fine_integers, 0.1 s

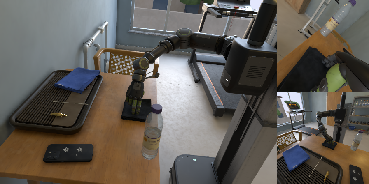R 509 35 24, 0 2 -100, 10 99 2, 75, tips 16 4 113, 26 95 111, 6 95 114, -12 46 64, -26 44 58. Camera 511 864 621, 0 -85 -52, -99 -6 9
50934,3485,2443,1584,31364,327,7517,1621,381,11329,2573,9490,11141,632,9547,11433,-1208,4606,6403,-2621,4407,5757

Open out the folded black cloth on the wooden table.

50739,3335,3070,1610,31367,344,6796,1621,981,11329,2573,8990,11241,732,9047,11433,-1184,4607,6349,-2617,4408,5747
